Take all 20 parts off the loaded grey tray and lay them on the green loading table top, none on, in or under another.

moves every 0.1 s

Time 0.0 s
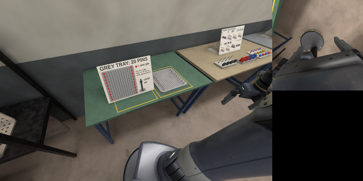C549 R625601311500600500597500475110e559525261

hold
B501498501
B503493504
B505487508
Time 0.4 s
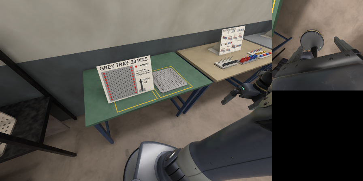C549 R625601311500600500597500475110e559525261

B508480513
B511474517
B514468520
R501500500 B516462523
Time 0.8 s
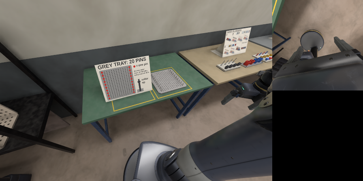C549 R625601311500600500597500475110e557525261

B519456528
B521452531
B523447533
B524443536
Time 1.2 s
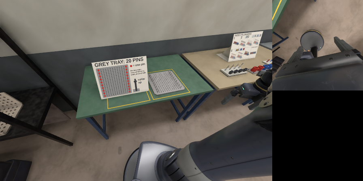C549 R625601311500600500597500475110e556525261

B526440538
B527439539
B528438540
B529435541
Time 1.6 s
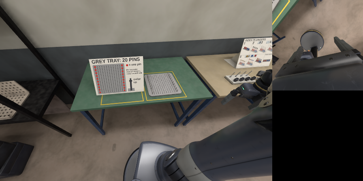C549 R625601311500600500597500475110e556525261

B529434541
B528436541
B529437541
B528438539
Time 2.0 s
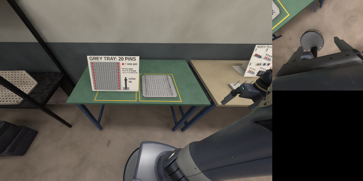C549 R625601311500600500597500475110e555525261

B526440538
B525443537
B523447534
B522450531
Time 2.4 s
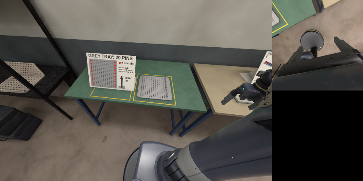C549 R625601311500600500597500475110e556525261

B520454528
B518458526
B514466522
B512471519
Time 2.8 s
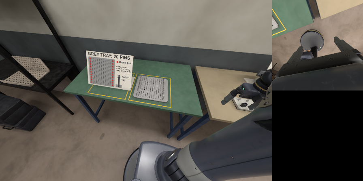C549 R625602311500600500597500475110e557525261

B510477515
B508482511
B504489507
hold
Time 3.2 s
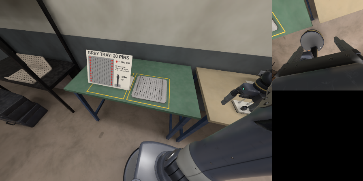C549 R625602311500600500597500475110e558525261

hold
hold
hold
hold
R492501504501500500460
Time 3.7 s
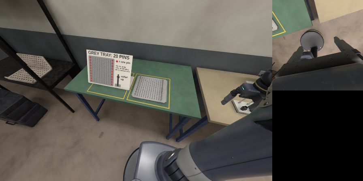C549 R625601311500600500597500475110e559525261

R484502509502500500460
R475504515503500499460
R468505519503500499460
R463506523504499499460
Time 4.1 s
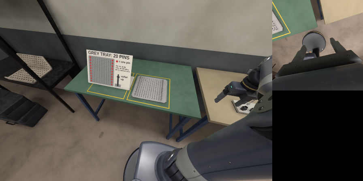C549 R615603317501600504597500475081e554524259

R460507526504499499460
R459509527504500500460
R458511526504500500460
R459512525504500499463
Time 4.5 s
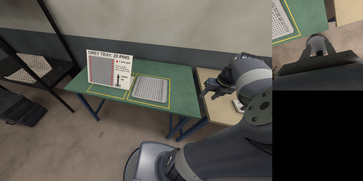C549 R597607329502600509597500476045e549524258

R460514524504500499500
R460516524504500500500
R460517525504500500500
R461518525504499500500
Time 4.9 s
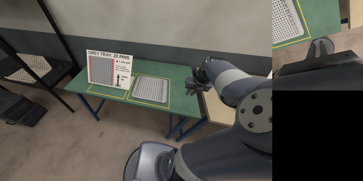C549 R579614340504599514597499475017e548524259

R462519525504499500500
R464522524504500500500
R464526523504500500500
R467529521504500499500
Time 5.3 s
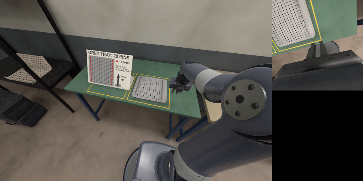C549 R562624351505598520597500476017e547525267

R470532519505500499500
R476533514504499500500
R483532510504499500500
R491527506504500500500
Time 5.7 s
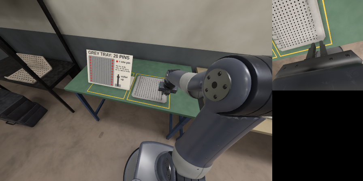C549 R551638358506597525597500476017e545528278

R496521502503500500500
R499512499
R500505499
R501501499501500500500
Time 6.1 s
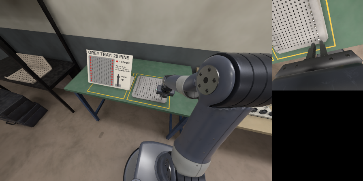C549 R550645358507596528597500476017e545529282

hold
hold
hold
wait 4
R502512501
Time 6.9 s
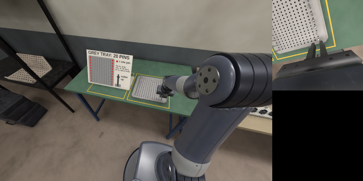C549 R550645358507596528597500476017e545529282

R504524503
R504522502500501500500
R502514500
R501512500
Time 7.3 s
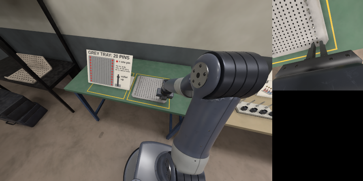C549 R552653359507596528597500476017e545532289

R501513500
R500507500
R500502499
hold
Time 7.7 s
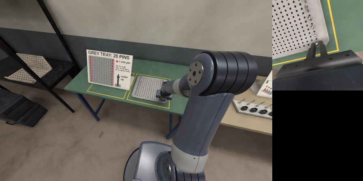C549 R552657359507596528597500475017e546533292

R501499500500500500491
hold
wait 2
R500500499500500500497
hold
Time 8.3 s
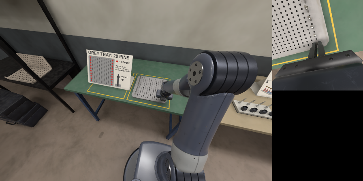C549 R552657359507596528597500475008e546533292

R500499499
R500495499
R500489499
R500483500
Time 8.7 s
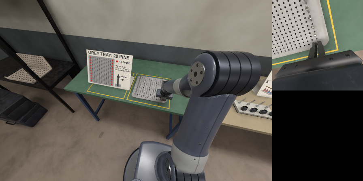C549 R552655359507596528597500475008e545532290

R500480500
R500486500
hold
hold
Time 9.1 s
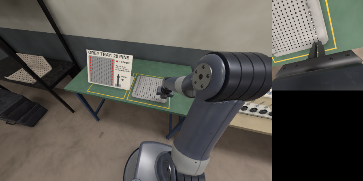C549 R551649360507596528597500475008e545531286

R501500499
R502499498499500500500
R509496496496500501500
R518494494492500502500
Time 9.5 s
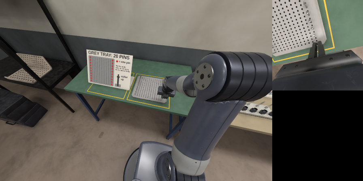C549 R554648358506597524597500476008e546531286

R530495490487500503500
R539497486483500504500
R543500485482500505500
R546503484481500505500
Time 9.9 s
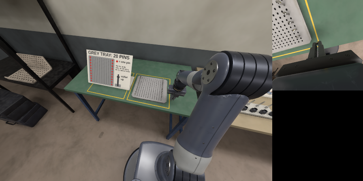C549 R571648353499600499597501476008e554533290

R547507485481500504500
R546511486482500504500
R541514487482500504500
R535515489482500503500
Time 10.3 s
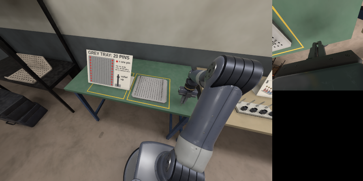C549 R590653347492596472597501476008e566543301

R523515494485500503500
R515515499489500502500
R508513505495500501500
R504512510498500500500
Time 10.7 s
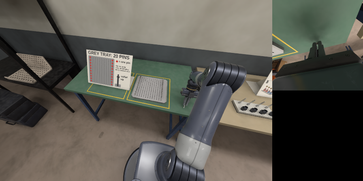C549 R596659348489590459597501475008e573553311

R502511509
R501511507
hold
R500501500
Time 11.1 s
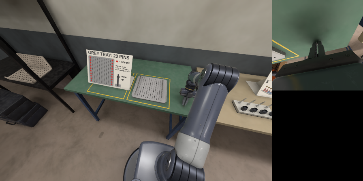C549 R596663350489590458597500475007e574558314

hold
hold
R500500499501500500509
hold
hold
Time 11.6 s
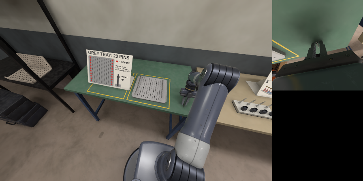C549 R596663350489591459597500475016e574557314

hold
R499495500502500499500
R497487501506500498500
R489480504511500497500
